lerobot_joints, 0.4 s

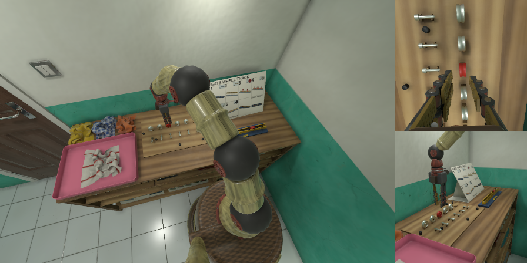R joints -19 35 25 73 0 47 -70, 672 224 108, 0 -1 -100, 100 0 0, 32. Torso joints 255. Base. Camera 46 179 931, 50 -13 -85, -25 -97 0
{"j1.pos": -19.2, "j2.pos": 35.3, "j3.pos": 25.1, "j4.pos": 72.9, "j5.pos": -0.4, "j6.pos": 46.6, "j7.pos": -70.3, "grip.pos": 24, "t1.pos": 255.0, "forward.pos": 0.0, "left.pos": 0.0, "turn_left.pos": 0.0}

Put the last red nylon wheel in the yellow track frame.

{"j1.pos": -19.6, "j2.pos": 38.4, "j3.pos": 26.0, "j4.pos": 71.4, "j5.pos": 0.0, "j6.pos": 43.7, "j7.pos": -70.2, "grip.pos": 24, "t1.pos": 255.0, "forward.pos": 0.0, "left.pos": 0.0, "turn_left.pos": 0.0}
